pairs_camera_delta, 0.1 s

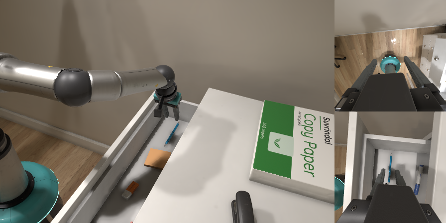R 16 15 1056, 12 51 85, 92 27 -30, 28. L -428 -444 1122, -1 76 65, 92 27 -30, 80. Camera 802, 1 -76 -65

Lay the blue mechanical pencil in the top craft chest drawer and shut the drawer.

R: position x=-5 y=-18 z=-19 rotation rx=-0.1 ry=+3.4 rz=+2.9 grip=-8 | L: position x=+0 y=+0 z=+0
